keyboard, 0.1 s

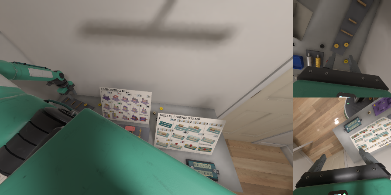R 530 331 37, 0 100 0, -88 0 48, 110. L -612 634 519, 0 100 0, 13 0 99, 42. Base. Head 29 52. Camera 826, 0 78 62, 100 0 0

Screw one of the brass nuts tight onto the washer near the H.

L> d1 f12 w3 e1
